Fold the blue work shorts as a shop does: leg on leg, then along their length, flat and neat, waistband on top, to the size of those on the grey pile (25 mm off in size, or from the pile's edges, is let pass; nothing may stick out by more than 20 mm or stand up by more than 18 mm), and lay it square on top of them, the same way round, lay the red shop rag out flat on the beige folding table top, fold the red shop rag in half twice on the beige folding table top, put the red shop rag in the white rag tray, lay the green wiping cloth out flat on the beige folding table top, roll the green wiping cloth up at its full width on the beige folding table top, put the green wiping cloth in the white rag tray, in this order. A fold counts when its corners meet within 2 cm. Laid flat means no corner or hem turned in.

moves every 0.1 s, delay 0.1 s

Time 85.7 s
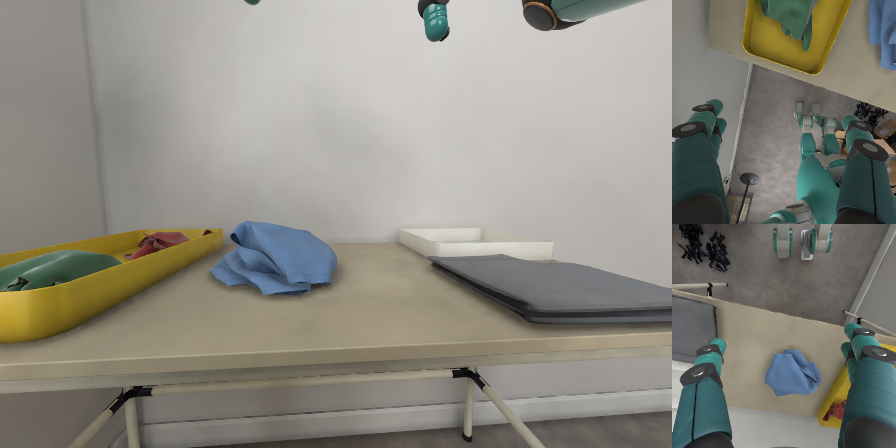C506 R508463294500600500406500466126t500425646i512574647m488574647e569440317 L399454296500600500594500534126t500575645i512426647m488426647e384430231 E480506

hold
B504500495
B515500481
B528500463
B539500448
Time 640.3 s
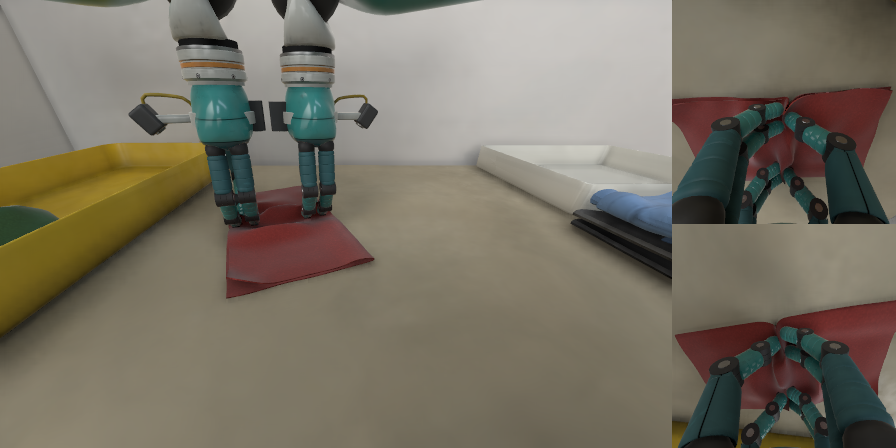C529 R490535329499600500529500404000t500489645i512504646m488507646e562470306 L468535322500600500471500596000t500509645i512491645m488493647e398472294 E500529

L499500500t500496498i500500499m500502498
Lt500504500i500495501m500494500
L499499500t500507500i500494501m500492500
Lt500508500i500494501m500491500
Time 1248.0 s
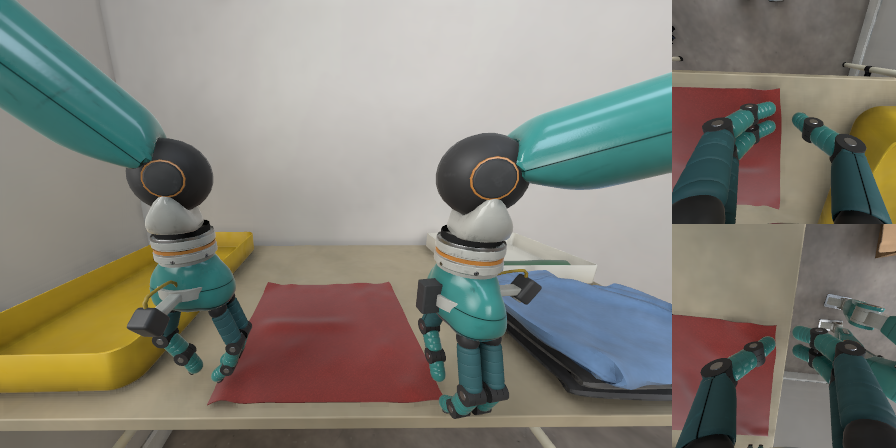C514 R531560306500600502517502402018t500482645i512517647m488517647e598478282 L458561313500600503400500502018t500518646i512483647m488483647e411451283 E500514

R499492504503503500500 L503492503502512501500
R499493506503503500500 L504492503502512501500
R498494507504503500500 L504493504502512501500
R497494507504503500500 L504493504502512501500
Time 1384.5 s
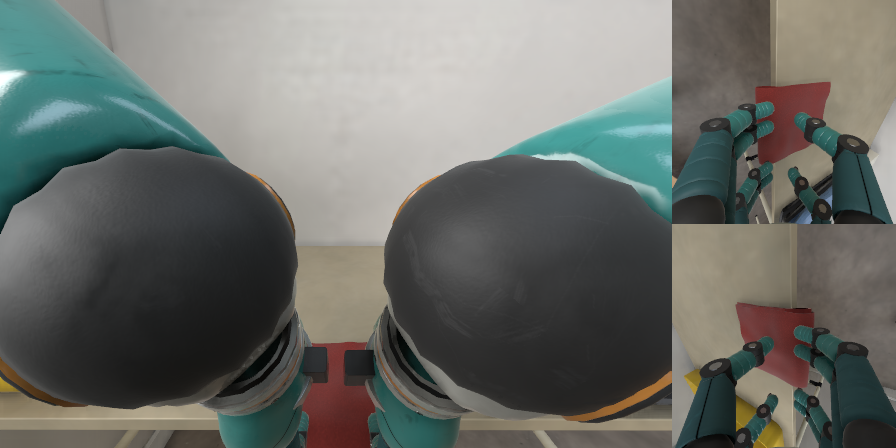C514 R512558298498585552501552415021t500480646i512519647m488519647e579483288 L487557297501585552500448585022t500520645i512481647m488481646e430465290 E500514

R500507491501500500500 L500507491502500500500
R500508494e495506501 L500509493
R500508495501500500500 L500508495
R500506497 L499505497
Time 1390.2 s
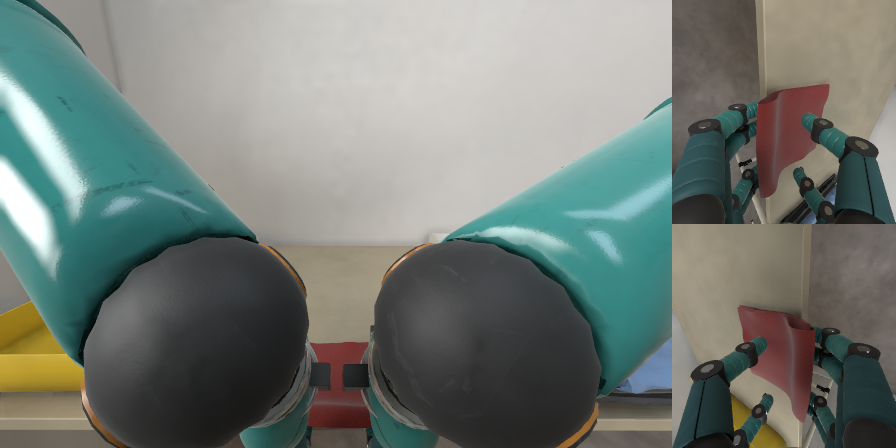C514 R512564304499582558501558418037t500473645i512528646m488527646e578485288 L488563304501582558500442582039t500528645i512472646m488472646e432469290 E500514

Rt500505499i500497500m500496500 Lt500493498i500505499m500506499
Rt500501500i500500501m500499500 Lt500498499i500501500m500501500
R500501499t500504499i500497499m500496499 L500501499t500495499i500504500m500503500
R500502497t500502500i500497500m500497500 L500502497t500498501m500502501
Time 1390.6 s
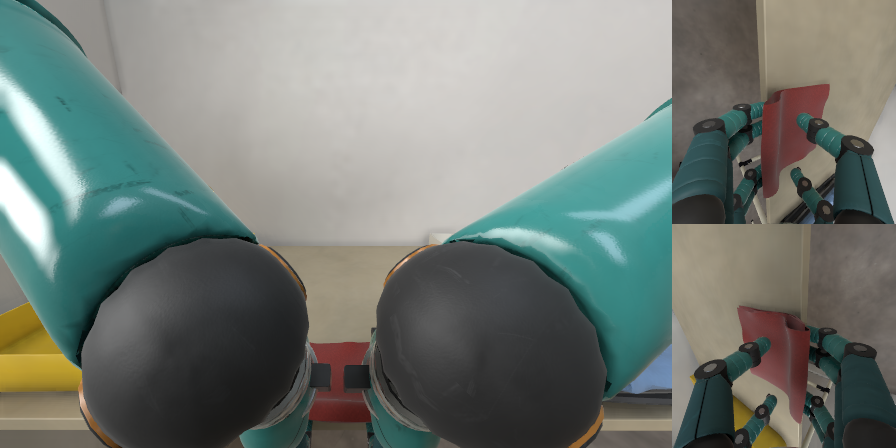C514 R512564304499582557501557418031t500477645i512526647m488524646e578485288 L488563304501582558500442582030t500523644i512476646m488476646e432469290 E500514

R500503496t500503501i500495500m500496500 L500503496i500504500m500504500
Rt500503501m500497501 Lt500498501i500504500m500504500
Ri500496501m500496501 L500501499t500499500i500501500m500501500
Ri500499500m500499500 Lt500495498i500503499m500503499
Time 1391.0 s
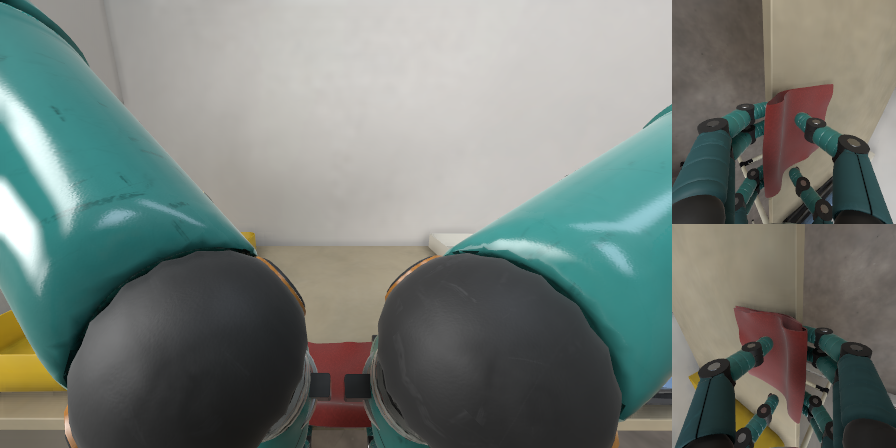C514 R512565303499582557501557418024t500480645i512522646m488521647e578486288 L488564303501582558500442582024t500520645i512480646m488479646e432470291 E500514

Rt500506498i500496499m500496499 Lt500499500i500502500m500502500
Rt500501500i500498500m500499500 Lt500497499
Rt500499500i500498500 Lt500494498i500504499m500504499
Lt500501500i500499500m500499500
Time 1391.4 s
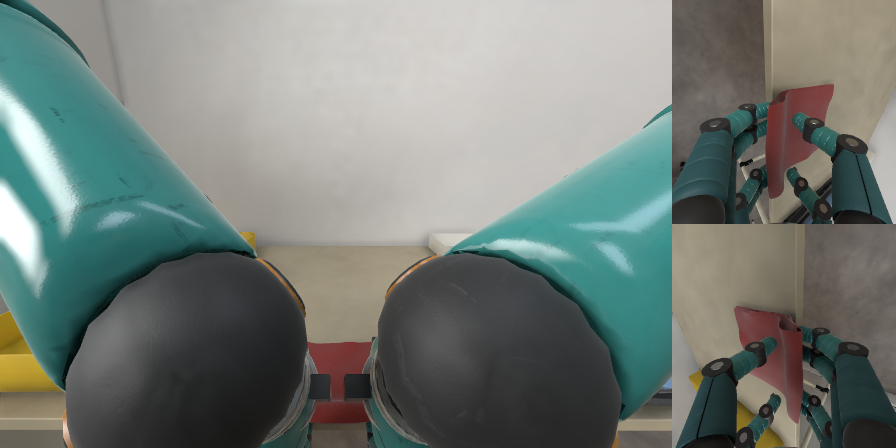C514 R512565303499582557501557418018t500483645i512519646m488518646e578486288 L488564302501582558500442582019t500518645i512482646m488481646e432471291 E500514

Lt500498500i500502500m500502500
Lt500504502i500499501m500499501
hold
Lt500503501
R500500500501500500500
R500500500502500500500 L500500500501500500500
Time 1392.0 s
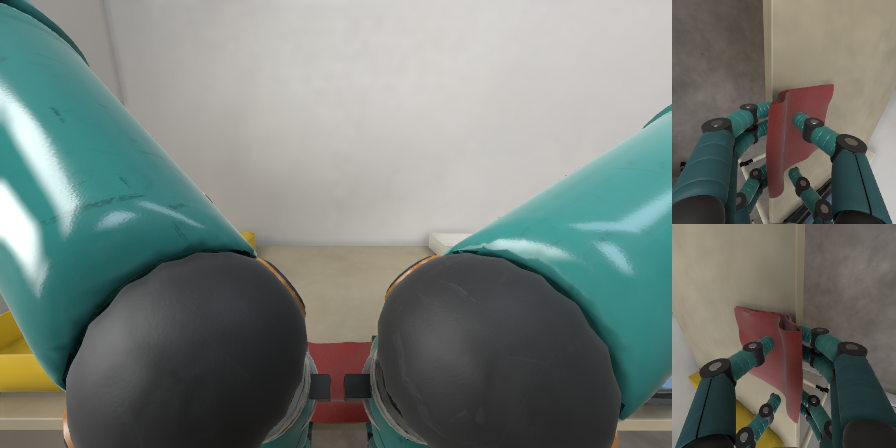C514 R512564303499582558501558418021t500481645i512518647m488518647e578486288 L488564302501582558500442582019t500518645i512482646m488482647e432470291 E500514

R500501500502500500500 L500500500502500500500
R500501500502500500500 L500500500503500500500
hold
hold
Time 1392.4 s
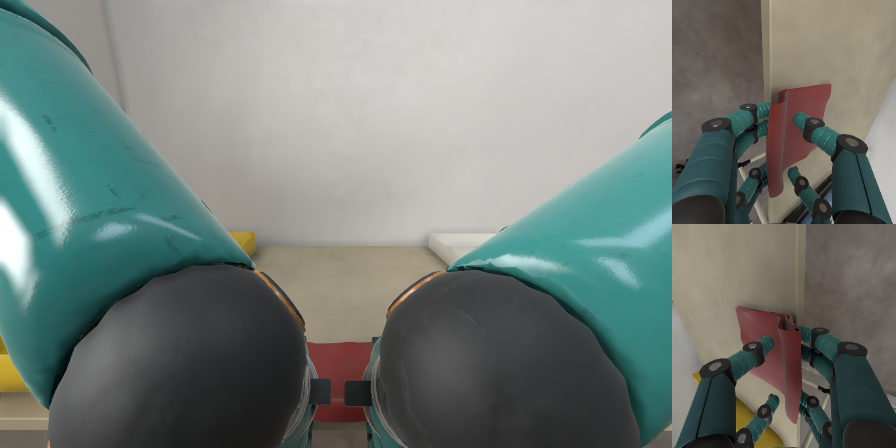C514 R512565303499580560501560420021t500481645i512518647m488518647e577487288 L488564303501580560500440580020t500519645i512482646m488482647e433471291 E500514

L500500500
hold
Rt500503500i500497500m500496500 Lt500497500i500503500m500503500
R500501498t500504500i500495500m500495500 L500501499t500495500i500505500m500505500
R499502496t500504500m500495500 L500503497i500504500
Rt500501499i500499499m500498499 Lt500497499i500502499m500503499
Rt500505498i500496498m500495498 Lt500499500i500501500m500502500
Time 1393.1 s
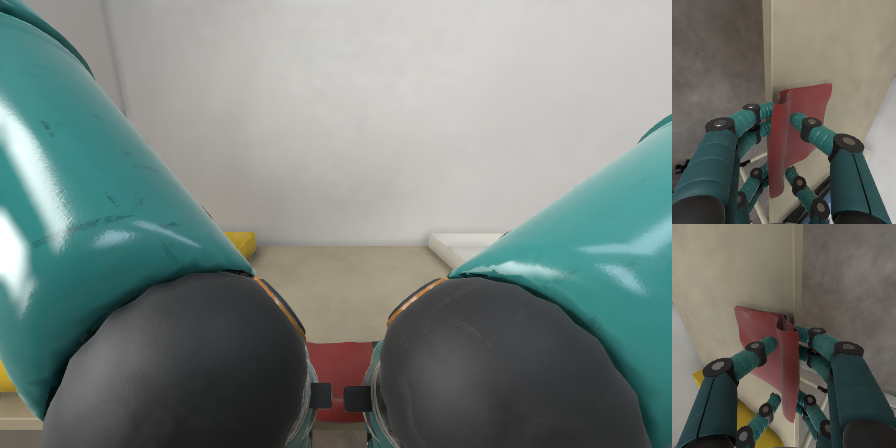C514 R512565302499580560501560420014t500484645i512515647m488515647e577488288 L488565302501580560500440580013t500515645i512486647m488485647e433472291 E500514

Rt500501500i500499500m500498500
Rt500504499i500496499m500496499 Li500499500m500499500
Rt500506498i500495499m500494498 Lt500496499i500503499m500503499
Rt500509497i500493498m500493497 Lt500492497i500506498m500506498
R501501498 L500501498t500490496i500508497m500508497
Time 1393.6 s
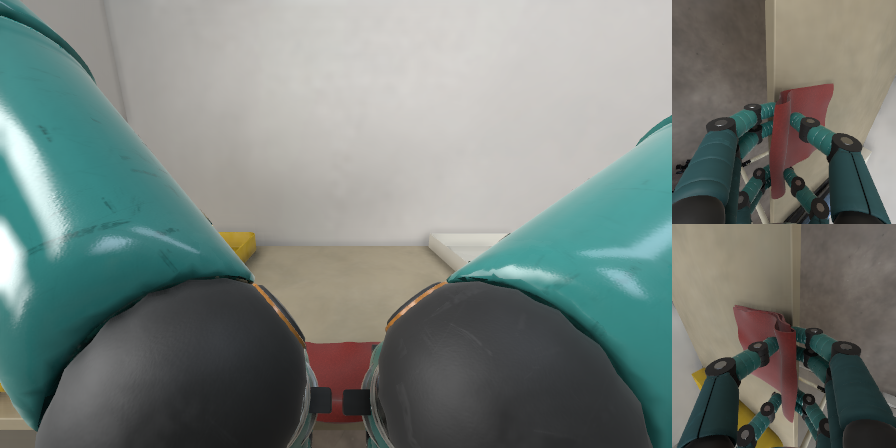C514 R512565302499580560501560420005t500488644i512511645m488510645e577488288 L488565302501580560500440580010t500514645i512487646m488487646e434472291 E500514

R501502497 L500503496
R500502497t500506498i500494499m500495499 Lt500493497i500506498m500505498
Ri500494498
hold
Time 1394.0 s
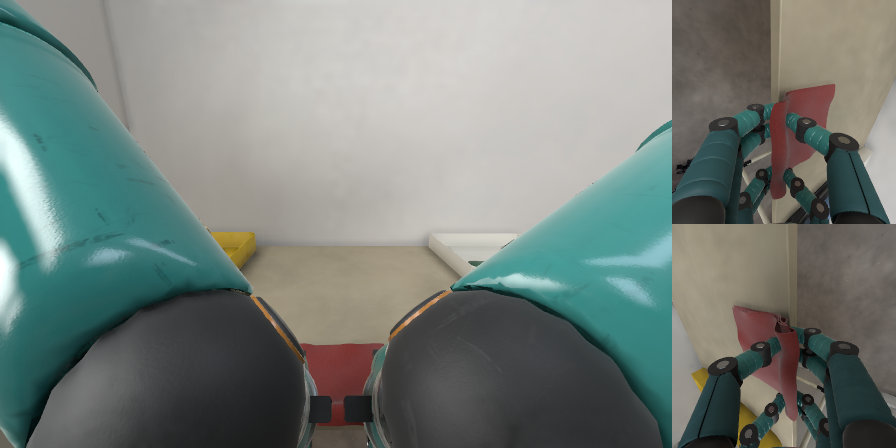C514 R512566301499580560501560420002t500490644i512510646m488509645e577489288 L488566301501580560500440580002t500509644i512490645m488491645e434473291 E500514

Rt500507497m500494498
Ri500494498
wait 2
R500499501 L501498500
R501498501 L501497501
R501495502501500500500 L500495502
R500493502 L500494502
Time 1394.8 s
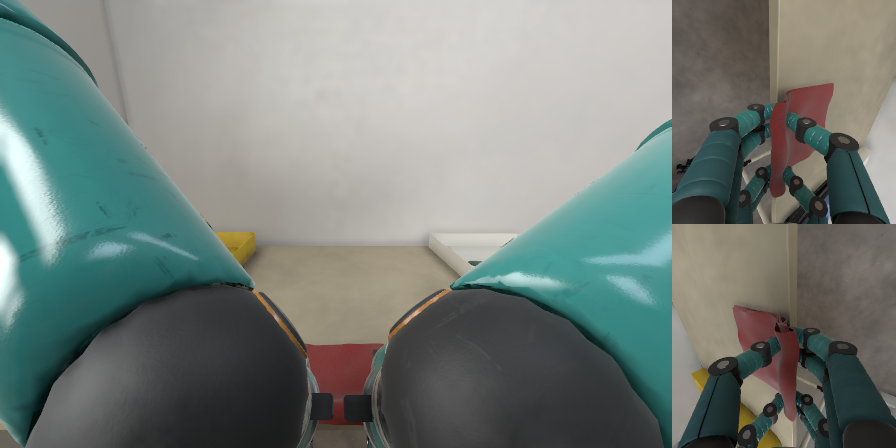C514 R512565301499580560501560420002t500490644i512509646m488508645e577488288 L488565301501580560500440580002t500509644i512491645m488491645e434473291 E500514

R499492503 L500493503501500500500
R499492503501500500500 L499492504
R500492504 L499491504
R500491504 L500491504501500500500
